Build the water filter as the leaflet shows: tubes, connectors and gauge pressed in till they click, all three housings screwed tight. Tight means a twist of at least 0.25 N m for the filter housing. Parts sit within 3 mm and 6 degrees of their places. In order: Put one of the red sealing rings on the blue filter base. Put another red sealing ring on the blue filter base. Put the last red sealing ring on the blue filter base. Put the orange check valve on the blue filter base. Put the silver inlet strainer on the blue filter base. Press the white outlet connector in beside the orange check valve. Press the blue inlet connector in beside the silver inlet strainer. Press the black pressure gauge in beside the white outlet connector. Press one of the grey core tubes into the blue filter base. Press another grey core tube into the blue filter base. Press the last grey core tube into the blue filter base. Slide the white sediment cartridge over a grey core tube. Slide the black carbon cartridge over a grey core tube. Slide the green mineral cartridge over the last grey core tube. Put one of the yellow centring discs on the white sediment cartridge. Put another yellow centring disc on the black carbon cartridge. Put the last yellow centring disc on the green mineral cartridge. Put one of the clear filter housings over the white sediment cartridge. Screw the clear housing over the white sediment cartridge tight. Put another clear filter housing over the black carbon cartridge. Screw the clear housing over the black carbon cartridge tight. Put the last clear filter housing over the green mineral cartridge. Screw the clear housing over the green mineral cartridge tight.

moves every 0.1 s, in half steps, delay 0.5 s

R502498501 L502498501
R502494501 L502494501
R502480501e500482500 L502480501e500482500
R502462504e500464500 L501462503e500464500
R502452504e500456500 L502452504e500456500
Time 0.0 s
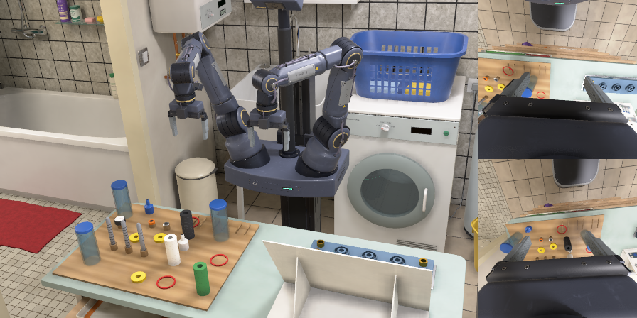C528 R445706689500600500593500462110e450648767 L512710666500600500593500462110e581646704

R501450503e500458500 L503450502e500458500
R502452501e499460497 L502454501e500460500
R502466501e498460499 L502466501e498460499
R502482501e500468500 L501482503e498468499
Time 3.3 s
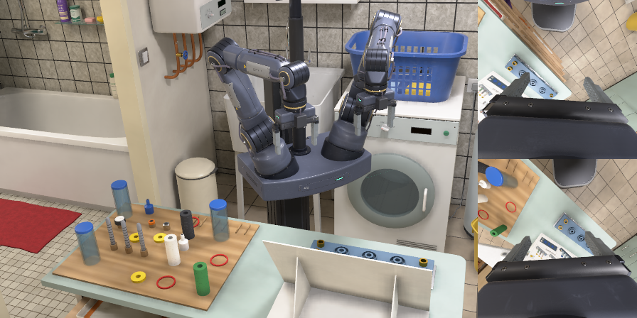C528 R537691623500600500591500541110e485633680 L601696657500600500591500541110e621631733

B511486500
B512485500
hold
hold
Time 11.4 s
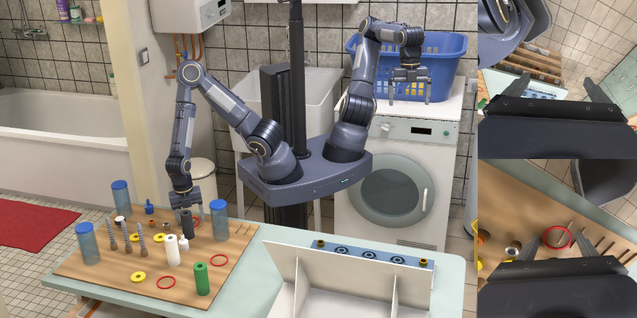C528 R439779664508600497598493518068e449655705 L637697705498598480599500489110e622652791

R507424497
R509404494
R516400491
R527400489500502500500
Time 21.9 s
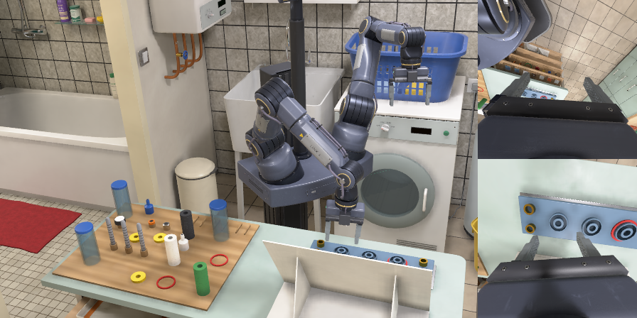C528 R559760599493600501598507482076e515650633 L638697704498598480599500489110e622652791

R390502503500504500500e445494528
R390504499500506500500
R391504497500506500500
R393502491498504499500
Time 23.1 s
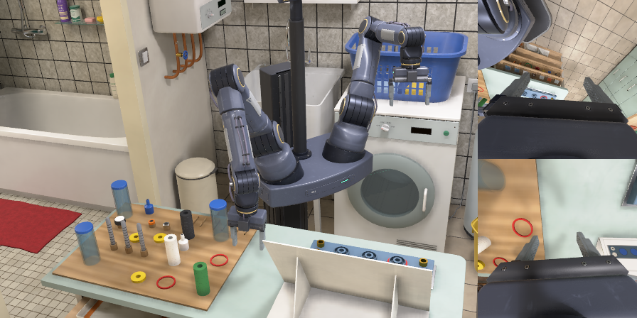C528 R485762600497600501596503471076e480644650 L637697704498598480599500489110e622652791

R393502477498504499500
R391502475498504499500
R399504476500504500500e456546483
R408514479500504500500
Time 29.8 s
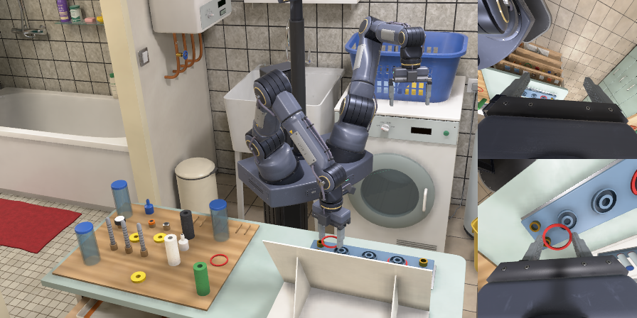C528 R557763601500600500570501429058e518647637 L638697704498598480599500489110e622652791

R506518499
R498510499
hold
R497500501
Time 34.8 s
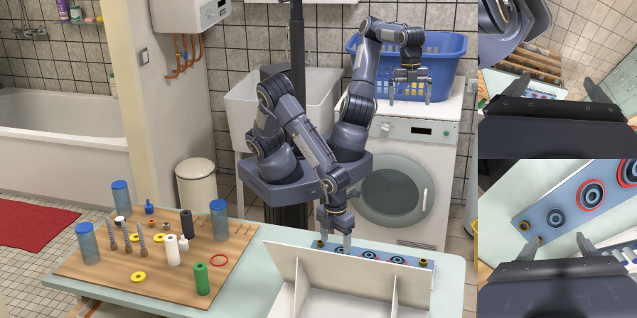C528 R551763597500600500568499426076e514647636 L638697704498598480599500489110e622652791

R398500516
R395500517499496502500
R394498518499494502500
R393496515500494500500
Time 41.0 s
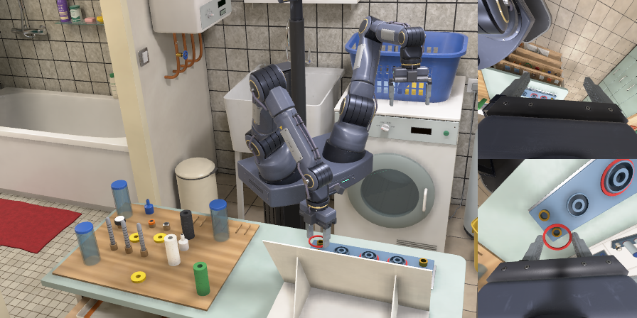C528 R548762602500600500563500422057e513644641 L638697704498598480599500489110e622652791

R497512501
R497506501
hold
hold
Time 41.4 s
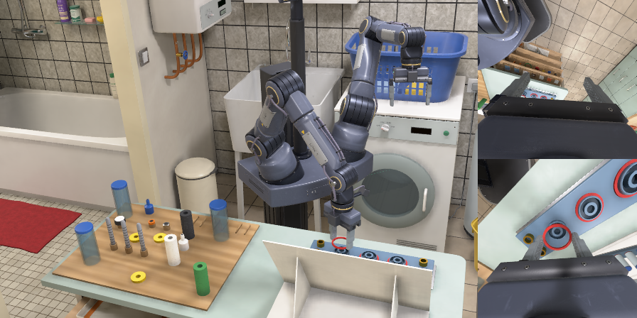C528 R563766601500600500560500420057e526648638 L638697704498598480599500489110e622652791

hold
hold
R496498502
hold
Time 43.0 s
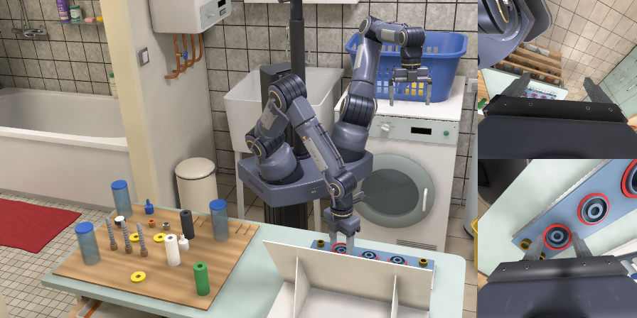C528 R563770601500600500560500420057e528651636 L638697704498598480599500489110e622652791

R497514501
hold
hold
hold
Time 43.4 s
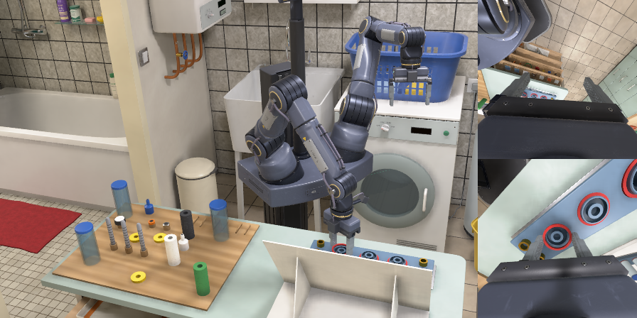C528 R563772601500600500560500420057e528651635 L638697704498598480599500489110e622652791

hold
R499502502500500500518
hold
hold
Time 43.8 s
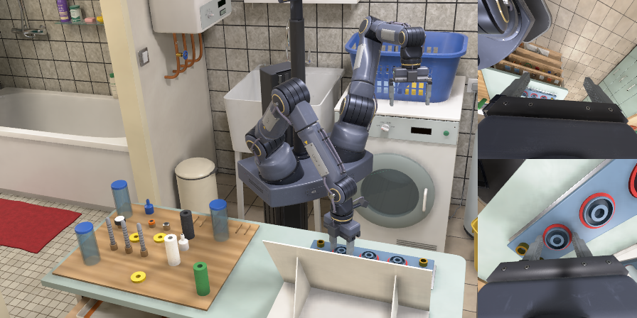C528 R563775601500600500560500420057e529653634 L638697704498598480599500489110e622652791

hold
hold
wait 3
R496484502
R493466503
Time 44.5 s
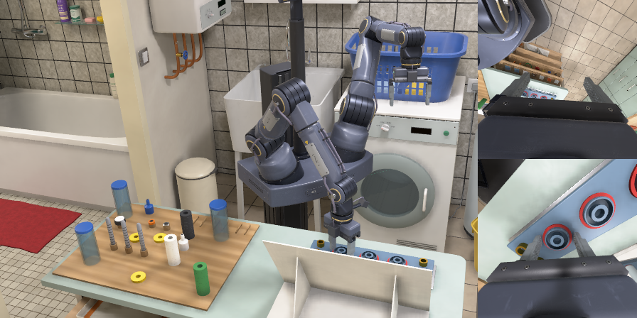C528 R563775601500600500560499420071e530653634 L638697704498598480599500489110e622652791

R482444502500498500500
R462428503500496500464
R433436503500494500500
R406456504500492500500
R394474504500492500500
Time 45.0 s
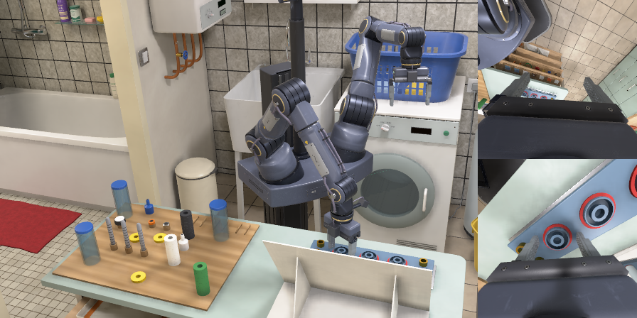C528 R563774601500600500560500420075e529652634 L638697704498598480599500489110e622652791

R392484503500492500500
R390490503502490501500
R386492505502490501500
R387492507499490502500
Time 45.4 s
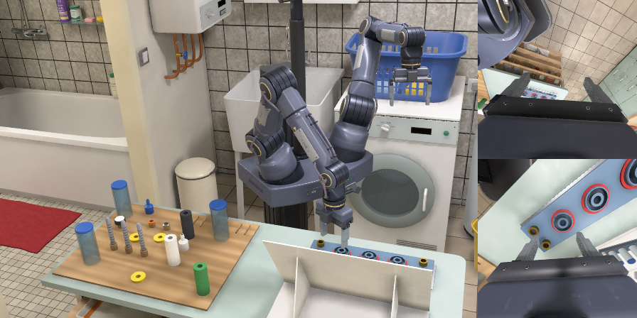C528 R555761602500600500562500422075e519644641 L638697704498598480599500489110e622652791

R386492505499490502500
R388492509500492500500
R387494514500492500500
R390492520500490500500
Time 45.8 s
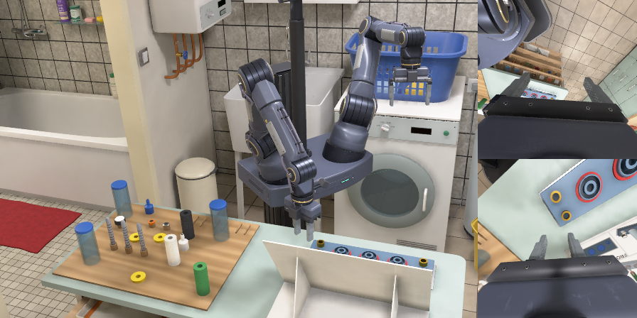C528 R528756602500600500568500427039e500639649 L637697704498598480599500489110e622652791

R393492527502490501500
R394490533501490503500
R395490538499490502500
R399490543500490500500
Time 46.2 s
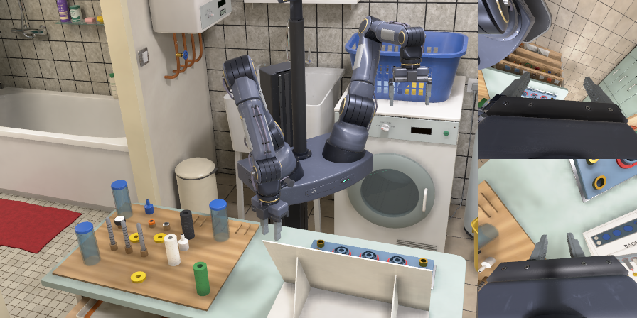C528 R503755604501600500573499432039e490638656 L637697704498598480599500489110e622652791

R400492546500490500500
R403492548500490500500
R407494553502488501500
R410494560501488503500
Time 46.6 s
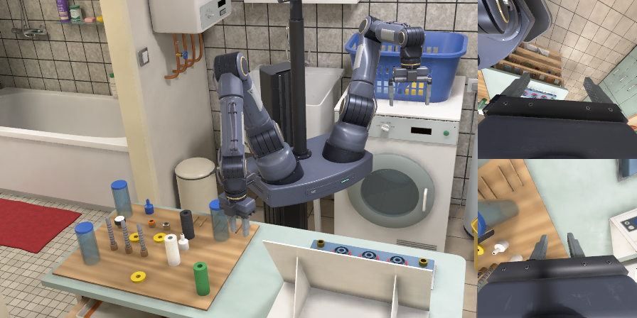C528 R482753609500600500578500437039e485637661 L637697704498598480599500489110e622652791

R412492564499490502500
R412490566500490500500
R413492569502490501500
R417492570502490501500
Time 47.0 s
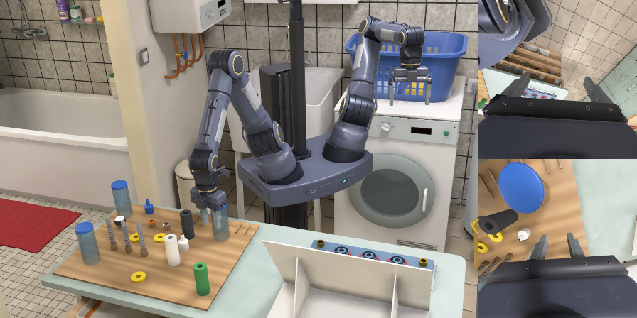C528 R460751619501600500582499443039e482636667 L637697704498598480599500489110e622652791

R419494571500490500500
R420498574500490500500
R421504572501490503500
R420520569501492503500
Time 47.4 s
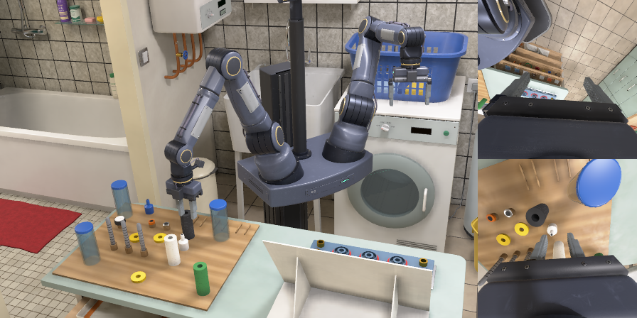C528 R437750634500600500587499451039e480636669 L637697704498598480599500489110e622652791

R425538565500492500500
R441558549500492500500
R463568530
R483556515
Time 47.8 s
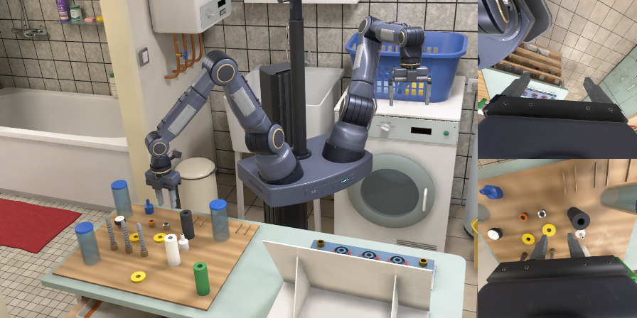C528 R421749648501600500590499456039e477638666 L637697704498598480599500489110e622652791

R497534505
R502516501
R503508499
hold
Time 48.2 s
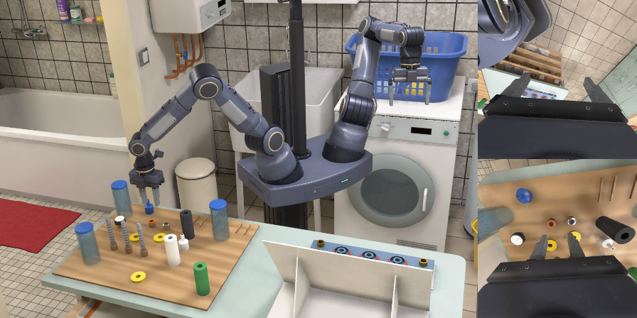C528 R404759662501600500593499462039e462650659 L637697704498598480599500489110e622652791

R500500500
hold
hold
hold
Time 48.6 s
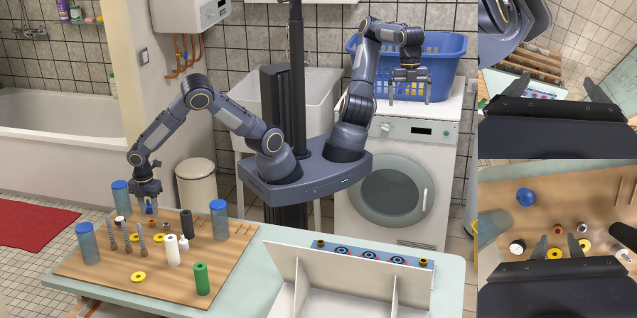C528 R403766664500600500593500462039e459653658 L637697704498598480599500489110e622652791

hold
R503498499
R506498499
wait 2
R500500500
hold
R500504500
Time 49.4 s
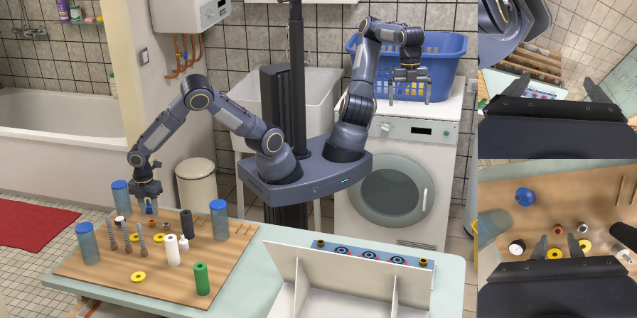C528 R403766663500600500593500462039e459653657 L637697704498598480599500489110e622652791

R499512502
R499524502
R501538503
R501538503
R502528501
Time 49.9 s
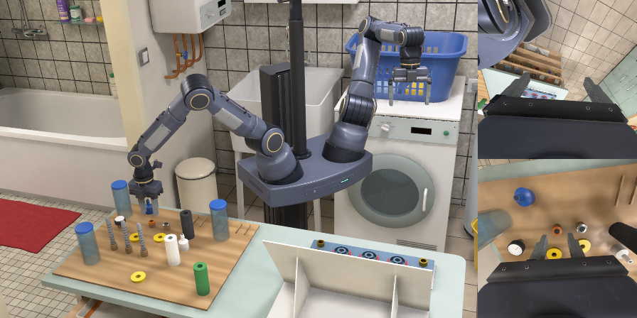C528 R403767663500600500593500462039e459653657 L637697704498598480599500489110e622652791

R502516501
R502506501
hold
hold
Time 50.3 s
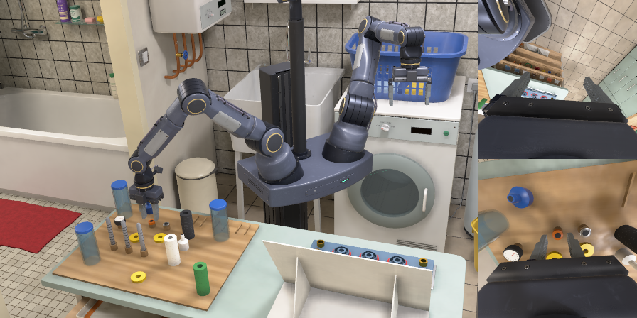C528 R403774664500600500593500462039e455657656 L637697704498598480599500489110e622652791

R500498500500498500474
hold
R502498501500500500500
hold
hold
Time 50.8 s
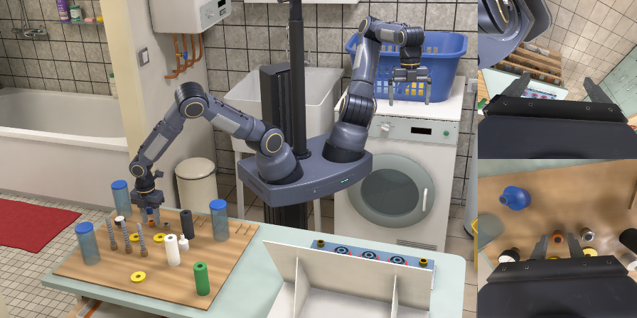C528 R403776664500600500593500462039e454659656 L637697704498598480599500489110e622652791

hold
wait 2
R500500500
hold
R500492500
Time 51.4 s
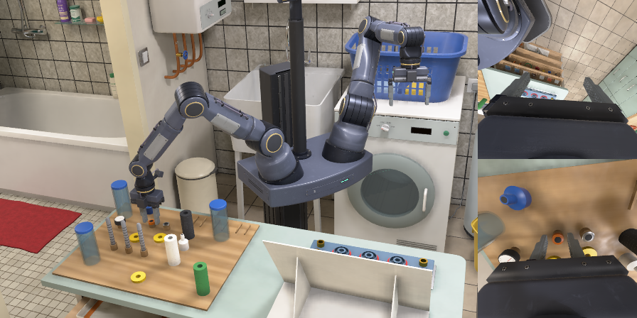C528 R403776664500600500593500463039e454658656 L637697704498598480599500489110e622652791

R500478500
R502452501
R502426501
R512408496
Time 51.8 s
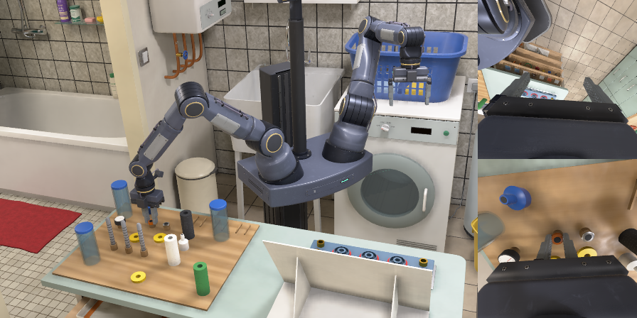C528 R403776664500600500593500463022e454659656 L637697704498598480599500489110e622652791

R527400492
R543406486
R561412481
R576428476
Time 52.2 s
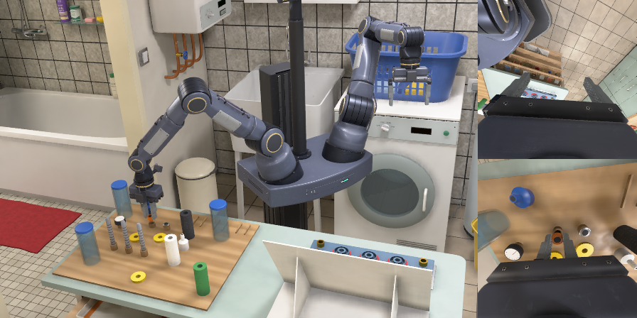C528 R403769664500600500593500463022e456655657 L637697704498598480599500489110e622652791

R589446471
R597466466
R603482465
R607492463
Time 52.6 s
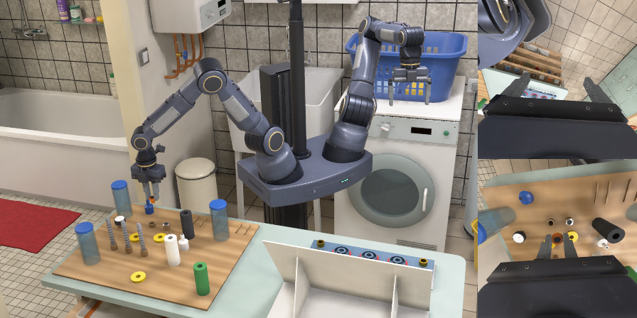C528 R410748661499600500593500463022e470643663 L637697704498598480599500489110e622652791

R607496463
R607498463e527494542
R604498463e522498532
R605498462
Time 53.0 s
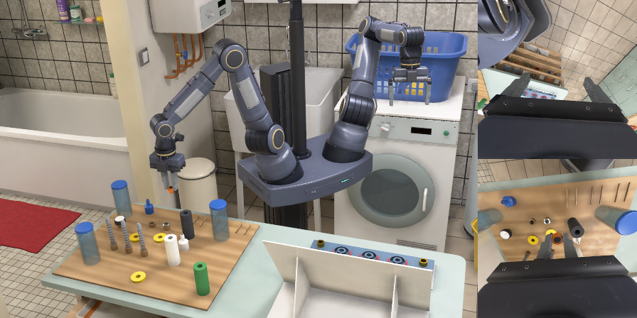C528 R430737655499600500593501463022e485632679 L637697704498598480599500489110e622652791

R600498461
R603498461
R607498463
R607498463
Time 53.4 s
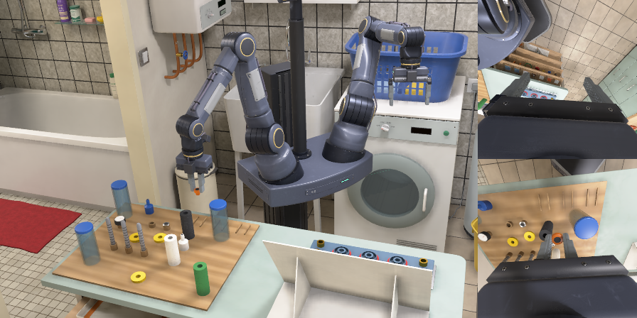C528 R454737647499600500593501463022e493629692 L637697705498598480599500489110e622652791

R602496462
R602496462
R605498462
R601498464
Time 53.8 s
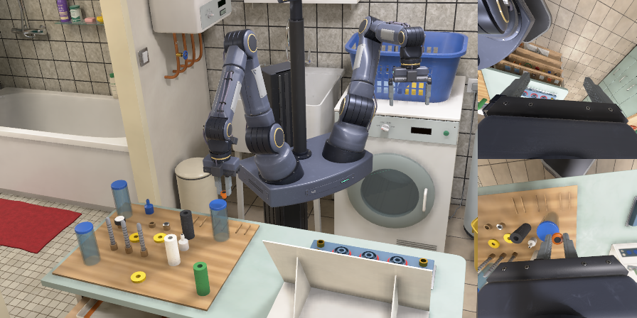C528 R476736639499600500593501463022e494630698 L637697704498598480599500489110e622652791

R603496465
R602500467
R602506467
R597516466
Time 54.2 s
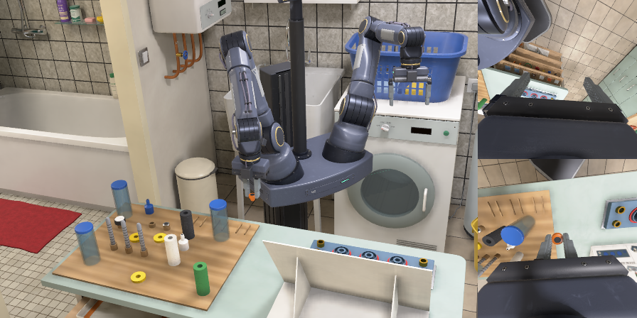C528 R502735630499600500593501463022e489630691 L637697704498598480599500489110e622652791

R594530464
R586548468
R574568475
R554582483
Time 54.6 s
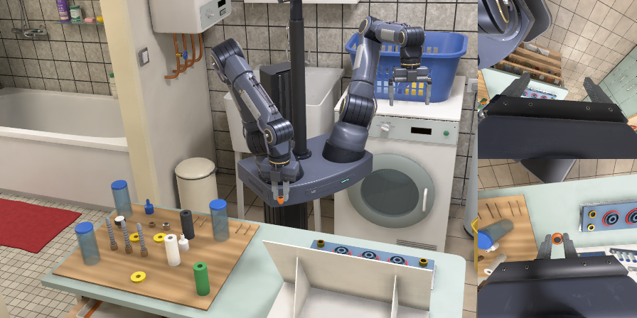C528 R524736623499600500593501463022e483634673 L637697704498598480599500489110e622652791

R531586489e528548422
R512572496e518540445
R502548501
R499528502
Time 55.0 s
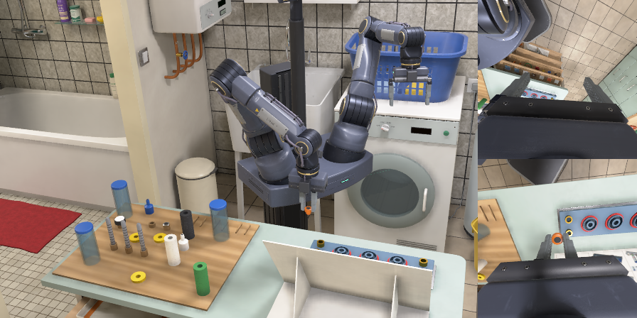C528 R542744616499600500593501463022e484641652 L637697704498598480599500489110e622652791

R498512499
hold
R499500502
hold
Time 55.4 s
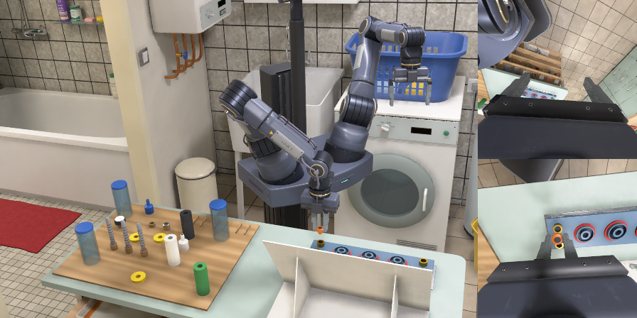C528 R548762614500600500593500463022e492652633 L637697704498598480599500489110e622652791

hold
hold
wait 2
R496500502
hold
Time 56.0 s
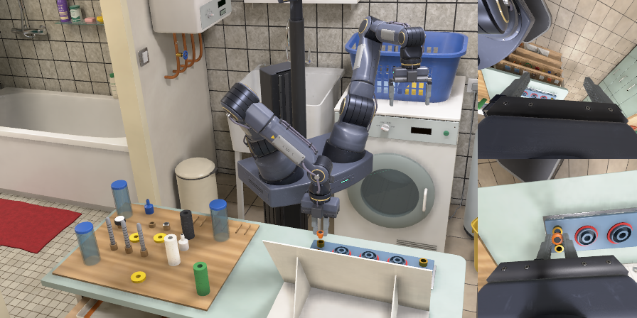C528 R548764614500600500593500463022e492653632 L637697704498598480599500489110e622652791

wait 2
R501506503
R501514503
R502520501
R502524501
R500524500
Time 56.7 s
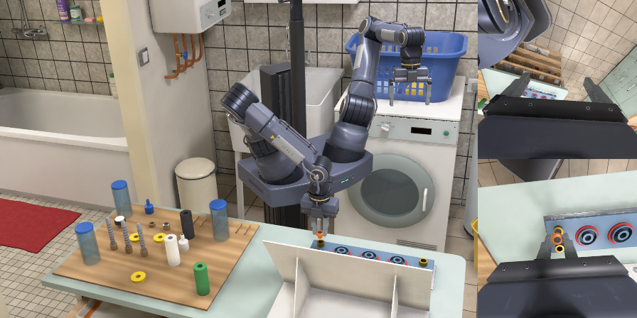C528 R548764614500600500593500463022e492653632 L637697704498598480599500489110e622652791

R499518502
R497510501
hold
hold
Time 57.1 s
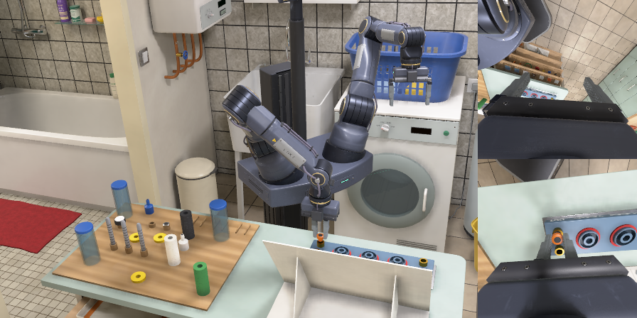C528 R548767614500600500593500463022e493655631 L637697704498598480599500489110e622652791

hold
R499500502500500500518
hold
hold
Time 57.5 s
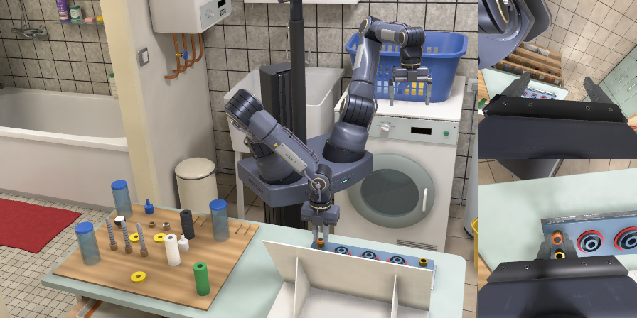C528 R548771614500600500593500463022e495657628 L637697704498598480599500489110e622652791

hold
hold
hold
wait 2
R500482500
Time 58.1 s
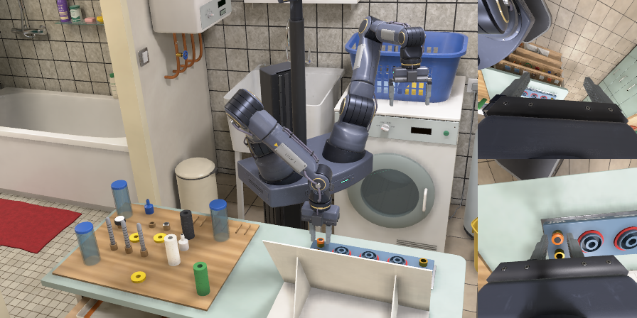C528 R548771614500600500593500463040e495657628 L637697704498598480599500489110e622652791

R499462502
R491434503
R477414509e462456561
R456410516
R436418524
R420436530
R408456533
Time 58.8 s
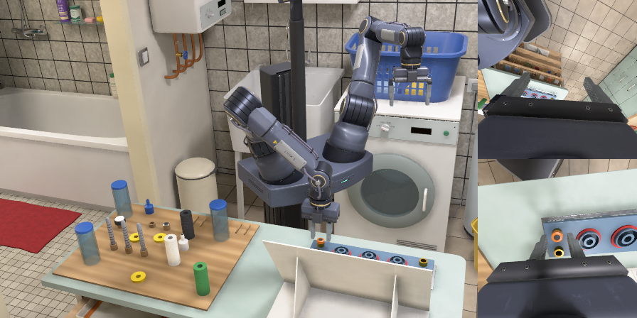C528 R548767614500600500593500463040e494655631 L637697704498598480599500489110e622652791

R401472533
R400484534
R397492535
R395496535
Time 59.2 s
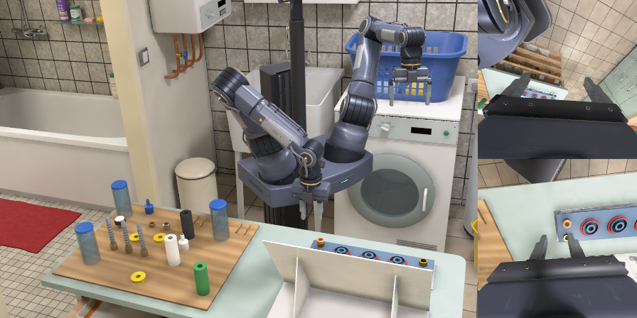C528 R540748617500600500593500463040e484643648 L637697704498598480599500489110e622652791

R395496535
R397496535
R393496537
R392496536
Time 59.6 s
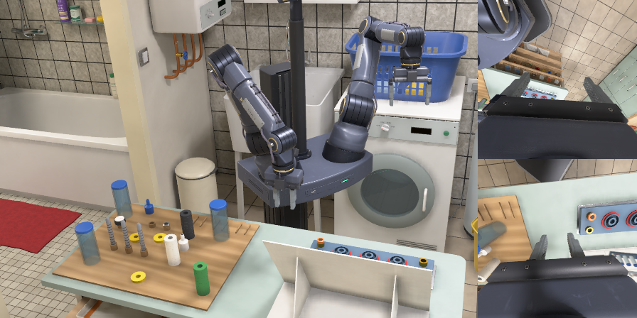C528 R519742624500600500593500463040e483634673 L637697704498598480599500489110e622652791

R393496534
R391494533
R393494534
R392496536
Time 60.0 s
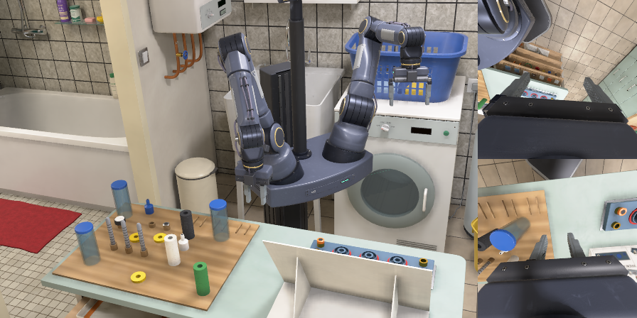C528 R493741632501600500593499463040e492630692 L637697704498598480599500489110e622652791

R393498537
R392500536
R393504534
R398508533
